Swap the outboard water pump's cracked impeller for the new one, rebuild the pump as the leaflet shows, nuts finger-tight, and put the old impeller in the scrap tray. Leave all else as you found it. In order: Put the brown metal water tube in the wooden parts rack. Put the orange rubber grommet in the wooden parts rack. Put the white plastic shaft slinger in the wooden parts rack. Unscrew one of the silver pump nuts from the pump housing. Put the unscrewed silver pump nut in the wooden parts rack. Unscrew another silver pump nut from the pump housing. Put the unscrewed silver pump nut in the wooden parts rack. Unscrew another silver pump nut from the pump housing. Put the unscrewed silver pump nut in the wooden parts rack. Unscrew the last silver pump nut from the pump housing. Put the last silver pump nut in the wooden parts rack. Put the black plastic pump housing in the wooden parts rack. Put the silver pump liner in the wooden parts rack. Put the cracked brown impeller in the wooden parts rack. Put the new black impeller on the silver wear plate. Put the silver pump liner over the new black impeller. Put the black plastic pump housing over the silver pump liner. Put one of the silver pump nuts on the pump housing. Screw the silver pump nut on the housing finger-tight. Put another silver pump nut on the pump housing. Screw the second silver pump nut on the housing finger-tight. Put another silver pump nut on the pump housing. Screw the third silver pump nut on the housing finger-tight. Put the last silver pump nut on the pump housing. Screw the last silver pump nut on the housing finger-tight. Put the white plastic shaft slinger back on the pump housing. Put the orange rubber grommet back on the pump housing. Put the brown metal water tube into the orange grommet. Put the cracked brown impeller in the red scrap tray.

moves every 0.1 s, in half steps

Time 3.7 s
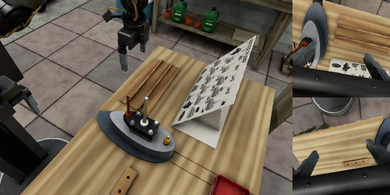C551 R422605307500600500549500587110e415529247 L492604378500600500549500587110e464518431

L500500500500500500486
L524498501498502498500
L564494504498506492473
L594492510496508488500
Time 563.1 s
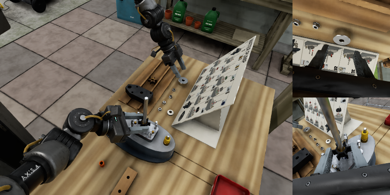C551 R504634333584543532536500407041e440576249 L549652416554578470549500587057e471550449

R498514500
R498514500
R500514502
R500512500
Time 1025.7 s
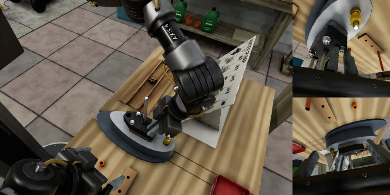C551 R477621292535581547420500559110e427586210 L508633324453588499501500400012e497543362

L499500504
hold
hold
L499500504500508500500
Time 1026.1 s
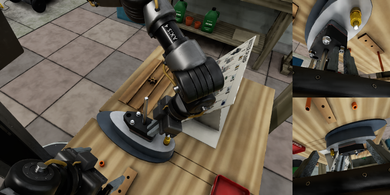C551 R477621292535581547420500559110e427586210 L508633324453588499501499400012e497543362

L499500506502524500500
L499500506502538500500
L499500506502542500500
L499500506500544500500
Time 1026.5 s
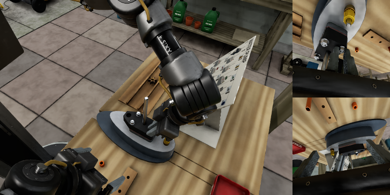C551 R477621292535581547420500559110e427586210 L508633324454588511476500403012e494542353

L499500508500544498500
L499500508500544498500
L499500506502542500500
L499500506502544500500
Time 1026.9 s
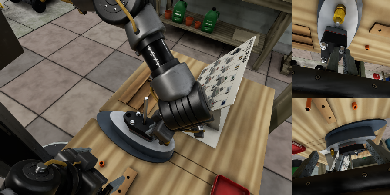C551 R477621292535581547420500559110e427586210 L508633324460588524448499414012e490540344

L499500506502544500500
L499500506500544500500
L499500508500542500500
L501500508502542500500
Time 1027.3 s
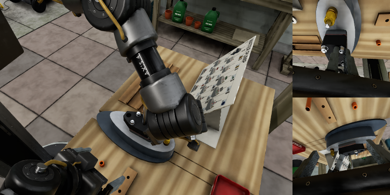C551 R477621292535581547420500559110e427586210 L508633325469589534425499434012e487539338

L501500508502542500500
L501500506502534500500
hold
hold
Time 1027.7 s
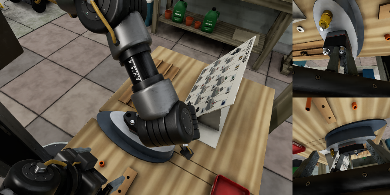C551 R477621292535581547420500559110e427586210 L508633325476588540414500449012e485538335

hold
L499500506500518500500
L501498506500534500500
L501500506500542500500
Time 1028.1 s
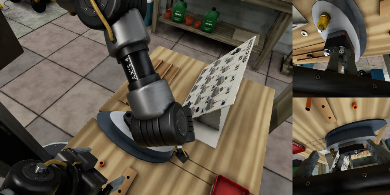C551 R477621292535581547420500559110e427586210 L508633325482589543407500462012e485536335

L501500506502542500500e497490495
L503500507502544500500
L503500507502544500500e501490504
L503500507500542500500e505492509
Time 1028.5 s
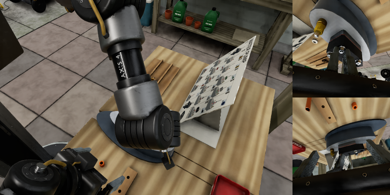C551 R477621292535581547420500559110e427586210 L508633325496588546400500491012e484534335

L503500507500542500500
L503500507500542500500
L501500506502544500500e504490511
L503500505502542500500
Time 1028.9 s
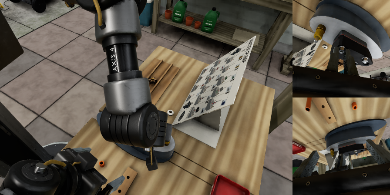C551 R477621292535581547420500559110e427586210 L509633325510589545402500521012e485531336

L503500505502542500500e506492513
L503500505500542500500
L503500507500540500500
L503500507502526500500
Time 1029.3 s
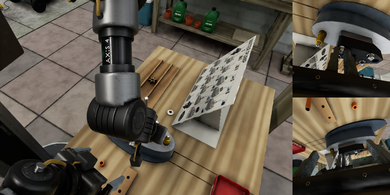C551 R477621292535581547420500559110e427586210 L509633325522589540412500547012e486528339

hold
hold
L501500506502500500514
L501500506502500500510
hold
